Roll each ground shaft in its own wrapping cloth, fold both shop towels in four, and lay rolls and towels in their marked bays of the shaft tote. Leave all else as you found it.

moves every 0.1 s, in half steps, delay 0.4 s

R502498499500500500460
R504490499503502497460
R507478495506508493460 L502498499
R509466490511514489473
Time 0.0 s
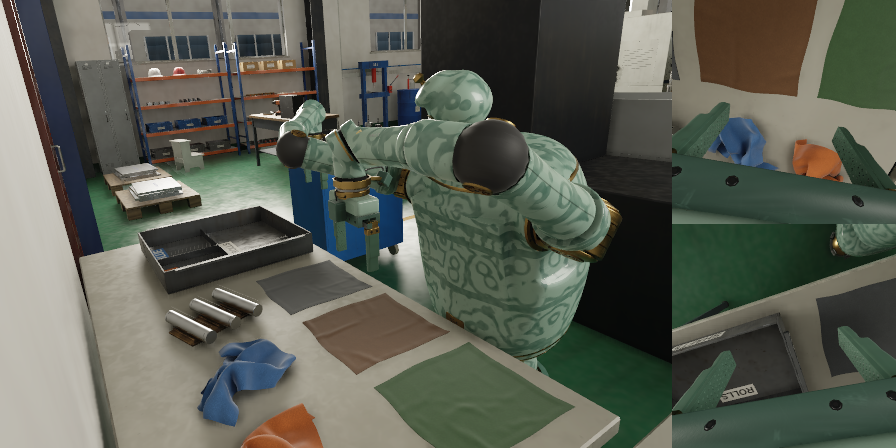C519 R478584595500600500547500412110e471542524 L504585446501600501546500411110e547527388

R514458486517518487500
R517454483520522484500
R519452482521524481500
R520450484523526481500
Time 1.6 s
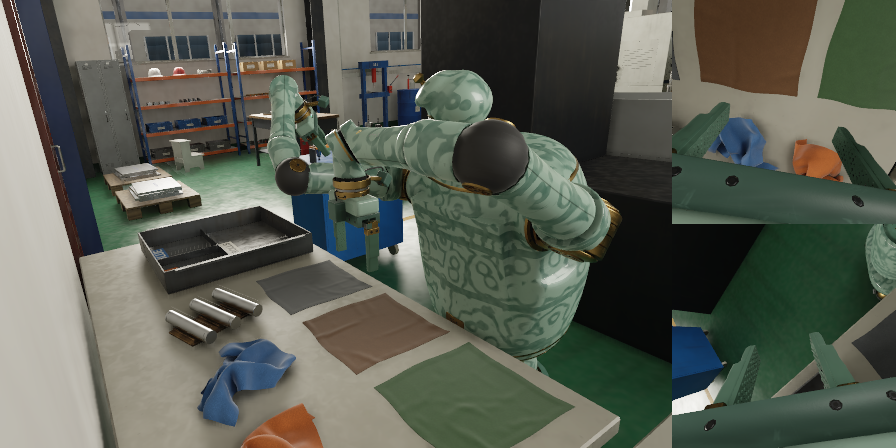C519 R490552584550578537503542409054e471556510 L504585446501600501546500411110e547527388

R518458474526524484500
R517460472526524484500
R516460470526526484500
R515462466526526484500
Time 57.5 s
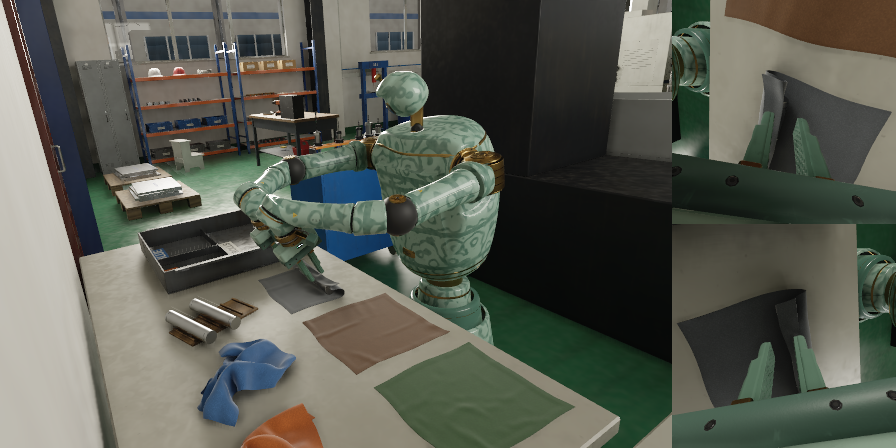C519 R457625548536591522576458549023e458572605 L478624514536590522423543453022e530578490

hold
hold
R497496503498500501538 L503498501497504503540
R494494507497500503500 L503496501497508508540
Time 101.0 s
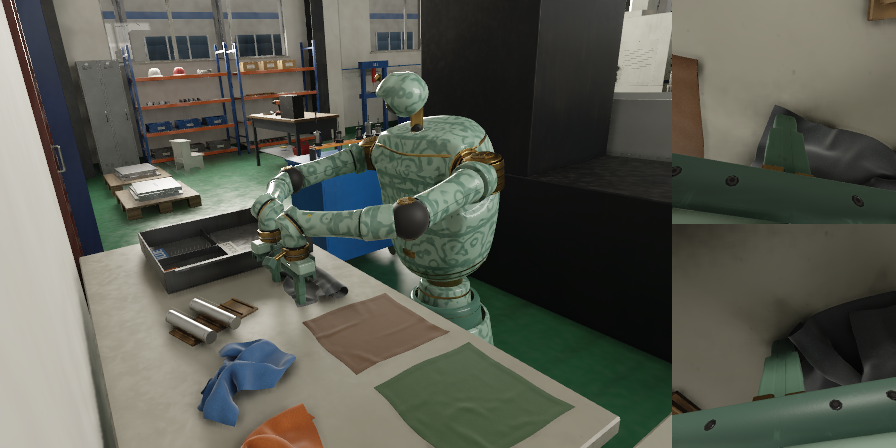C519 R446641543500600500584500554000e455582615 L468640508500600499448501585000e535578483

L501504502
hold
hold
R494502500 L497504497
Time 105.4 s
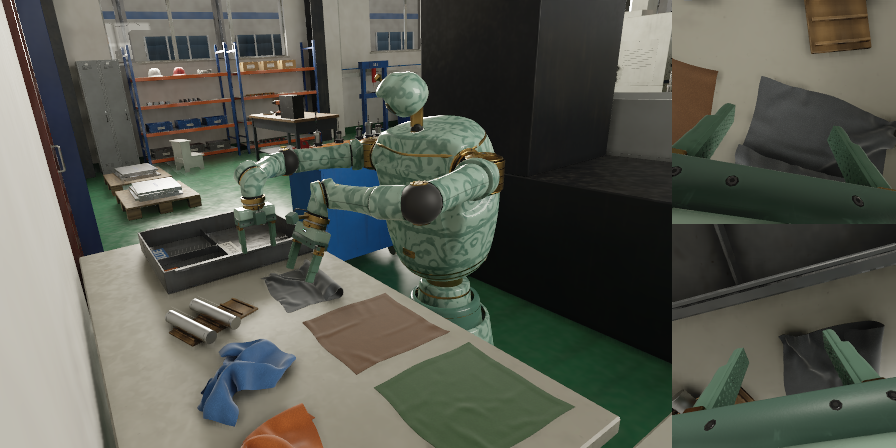C519 R434619554499600500584501553080e451568625 L468622513461589474447501585100e541568477

R508486514 L509500539485500523500
R509488512 L509502539485500523500
R508490510 L508504538483500524500
L509504535484500525500
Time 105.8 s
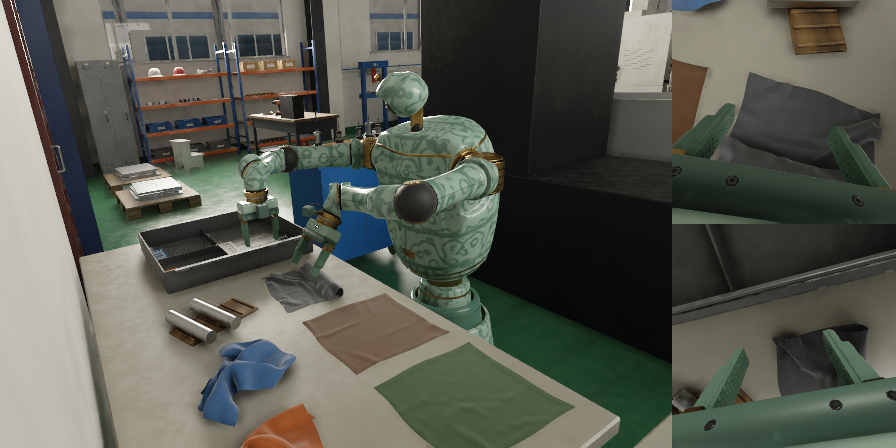C519 R436616558500600500584501554080e450566629 L469622521446577466447501585100e539568479

R501496504 L510506532486500525500
L511508528486500520500
L509512522488500518500
L508512516491500514500
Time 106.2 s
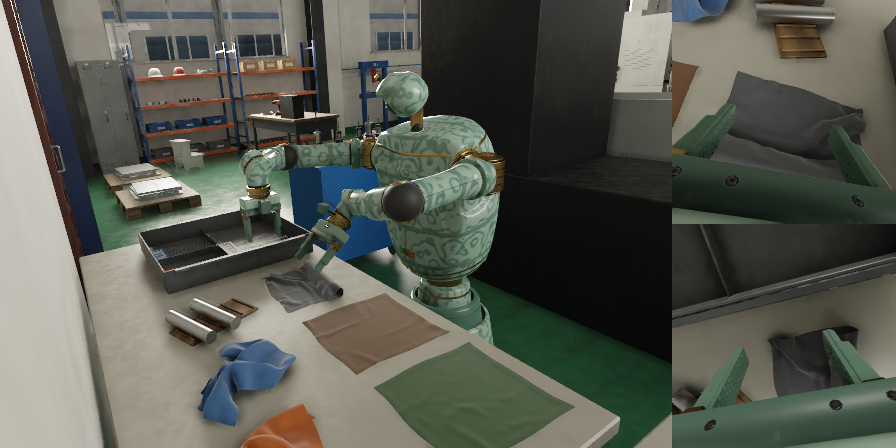C519 R437613560500600500584501554080e450565631 L471623529434562458447501585100e533569485

L505510509494500511500
L504504505
hold
hold
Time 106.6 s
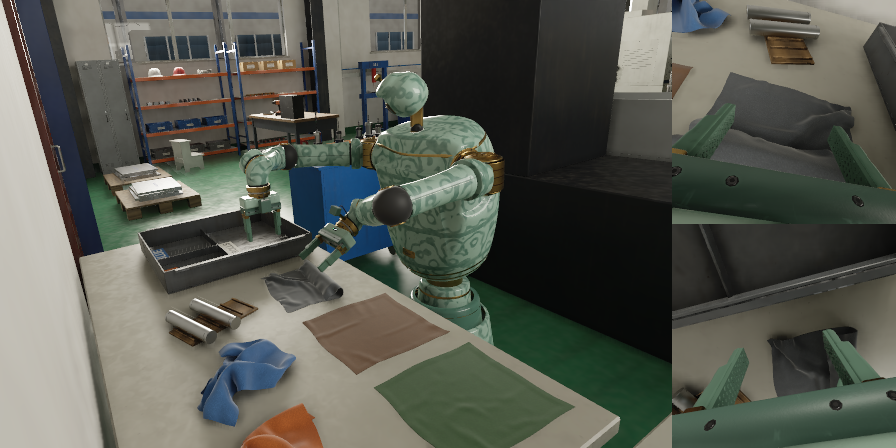C519 R437613560500600500584500554080e450565632 L473625535426548453447501585100e527573492

hold
L502502499
L502506499
L502510499
L501510502
L501510502
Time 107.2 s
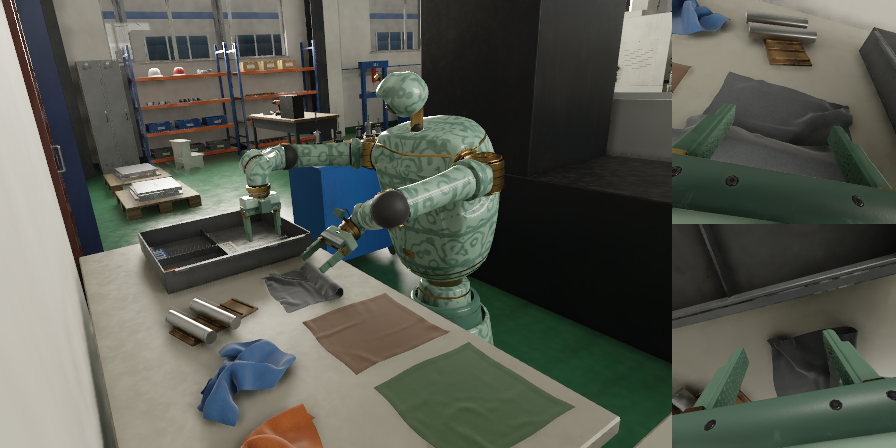C519 R437613560500600500584500554080e450565631 L474626535424544452447501585100e526576494

L503510501
L504512500
L503510501
L503506501
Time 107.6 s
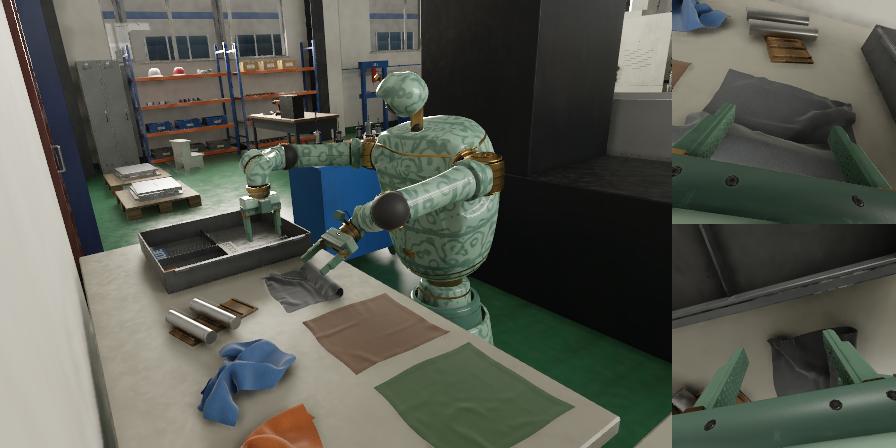C519 R437613560500600500584500554080e450565631 L474628535424544452447501585100e526577494

L503502501
L503502501
L503502501
L503502503
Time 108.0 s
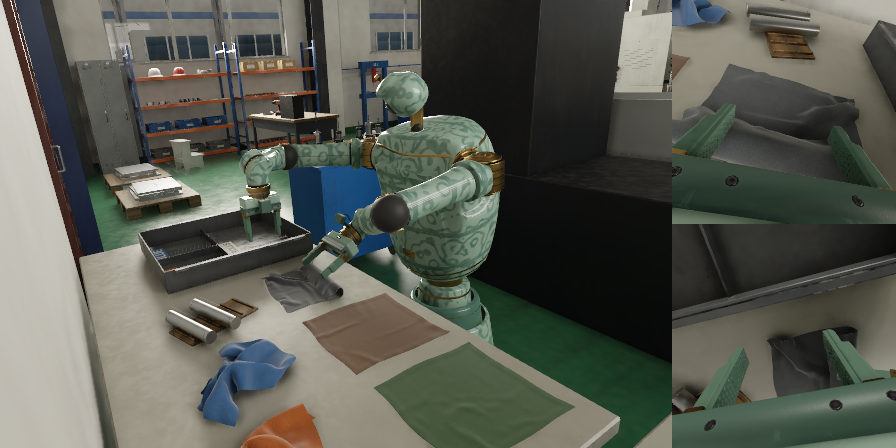C519 R437613560500600500584500554080e450565631 L474630535424544452447501585100e526578495

L503502503
L503504501
L503504501
L500498500
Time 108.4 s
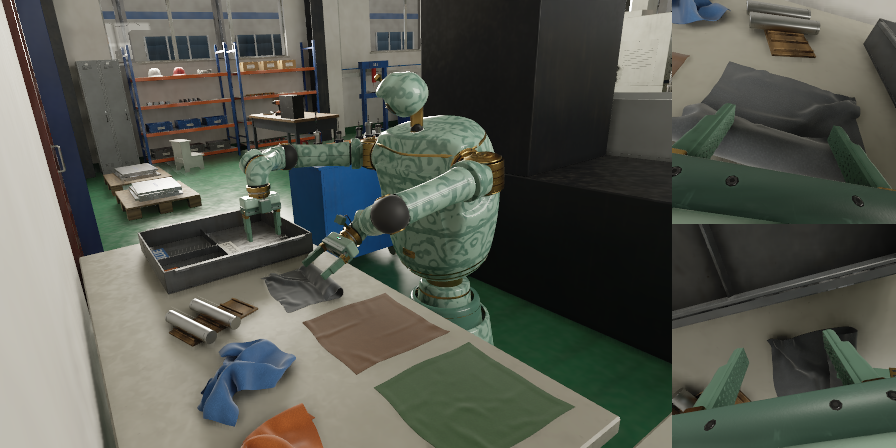C519 R437613560500600500584500554080e450565631 L474631536424544452447501585100e526579495

hold
hold
hold
hold
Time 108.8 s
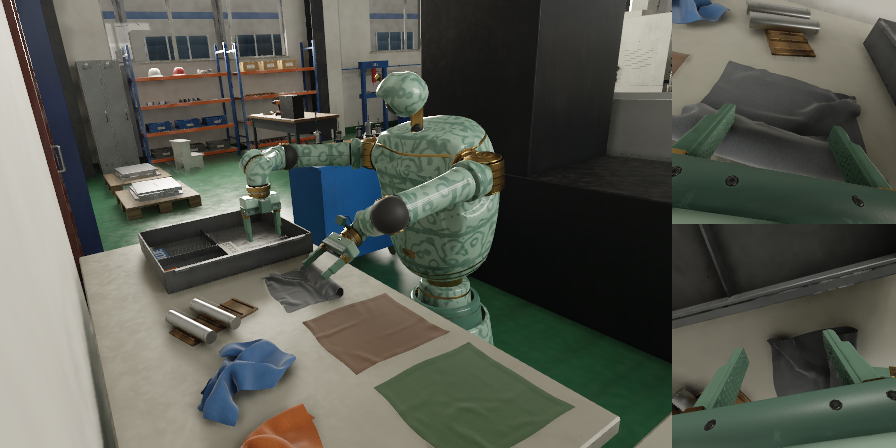C519 R437613560500600500584500554080e450565631 L475631536424544452447501585100e526580495

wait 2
L503502501
hold
L497506497
L488508492
L485510489
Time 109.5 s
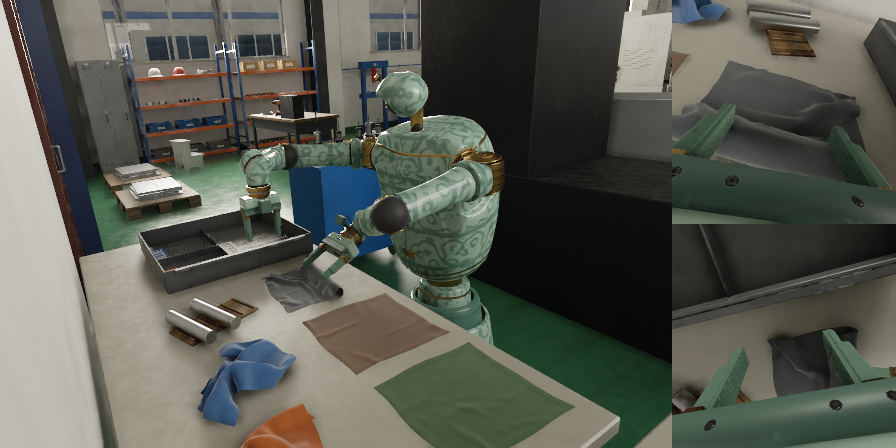C519 R437613560500600500584500554080e450565631 L474631536424544452447501585100e526579495

L485510489
L485510489
L485512489
L485512489
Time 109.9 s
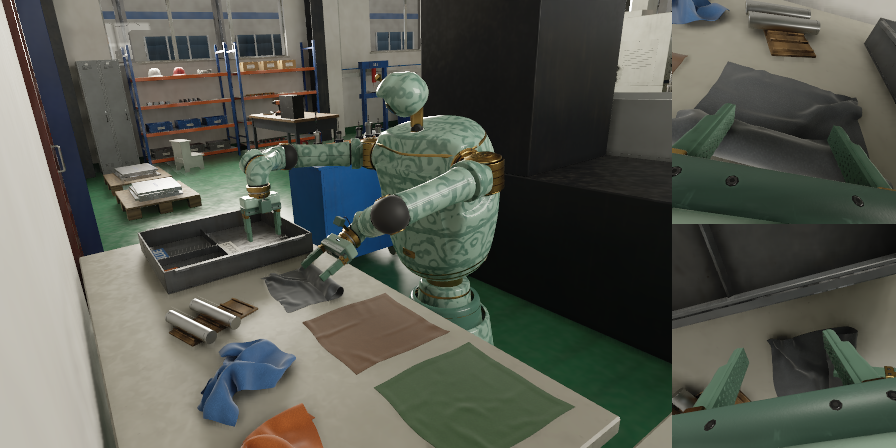C519 R437613560500600500584500554080e450565631 L473632535424544452447501585100e526579495

L486510491
L486512491
L483512489
L485512489
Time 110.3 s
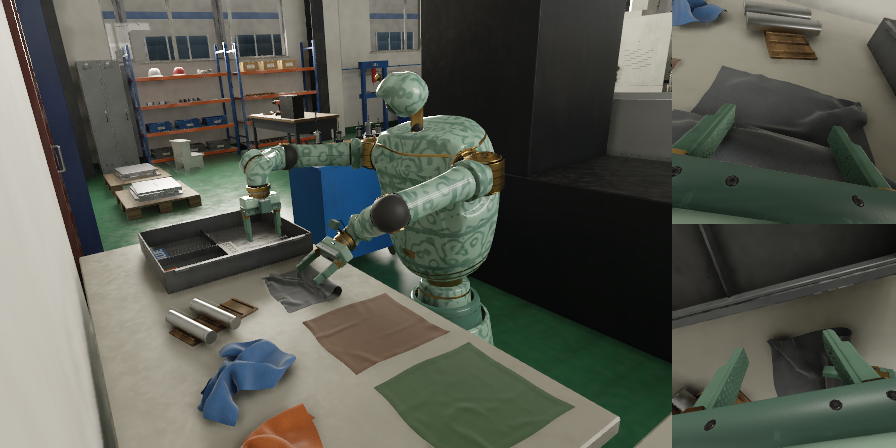C519 R437613560500600500584500554080e450565631 L469633532424544451447502585100e526578495

L488512490
L493510494
hold
hold
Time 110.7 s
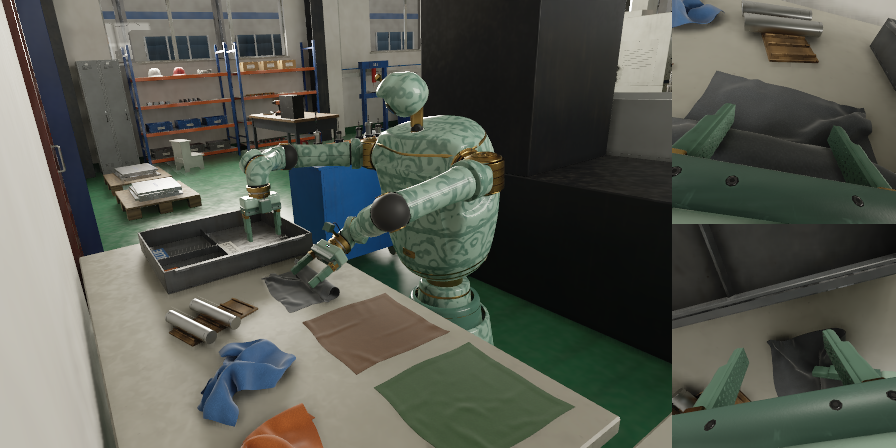C519 R437613560500600500584500554080e450565631 L465634530424544451447502585100e526578495

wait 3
L497508497
L489508494
L486510491
L485512489
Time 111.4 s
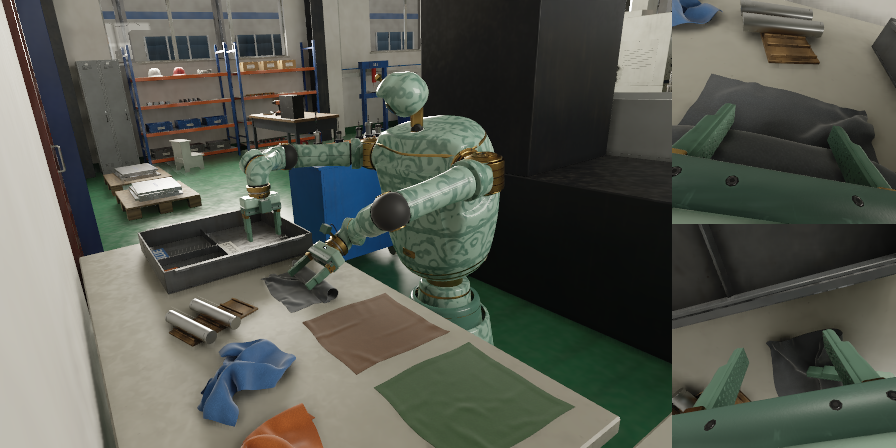C519 R438613560500600500584500554080e450565631 L464635529424544451447502585100e527577494

L486510491
L486510491
L486510491
L485510489
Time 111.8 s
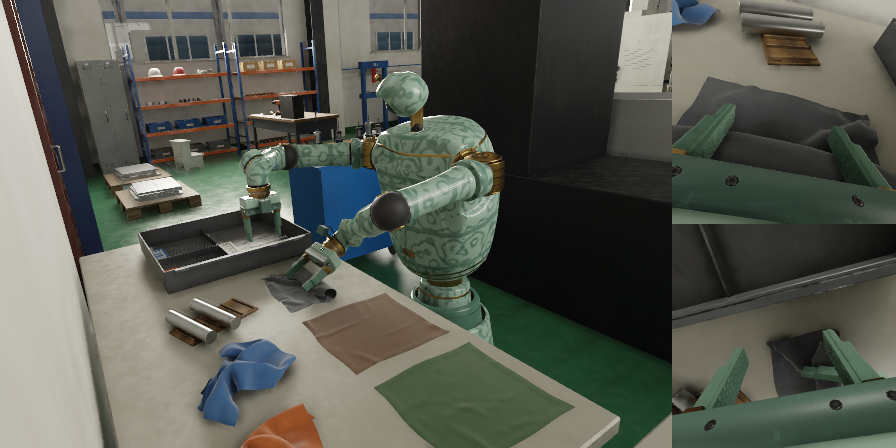C519 R437613560500600500584500554080e450565631 L461636528424544451447502585100e527577494

L485512489
L485512489
L485512489
L485512489
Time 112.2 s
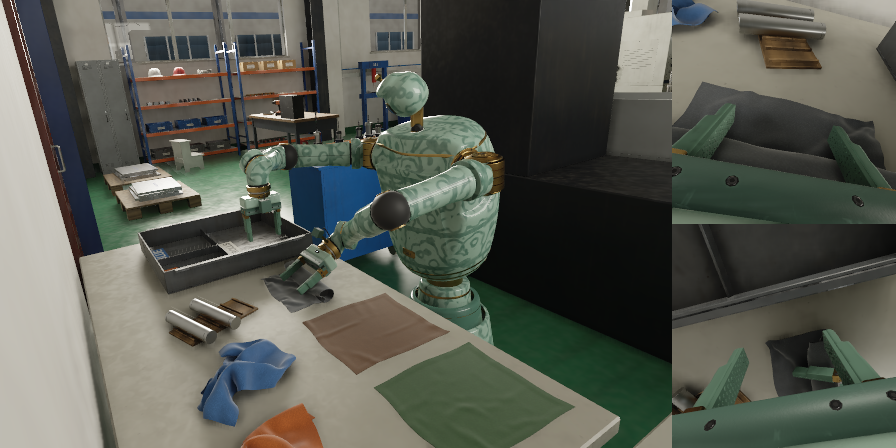C519 R438613560500600500584500554080e450565631 L458636526425544451447502585100e526577494

L491510493
hold
hold
L502506499
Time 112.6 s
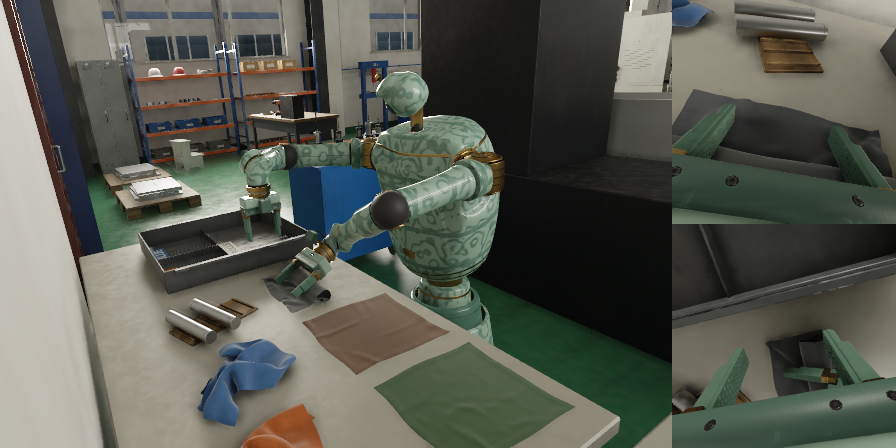C519 R437613560500600500584500554080e450565631 L454638523425545451447502585100e526576494

L500500500500500500500
L499502498501500502500
L499504498
L499502498501500504500
L499502498
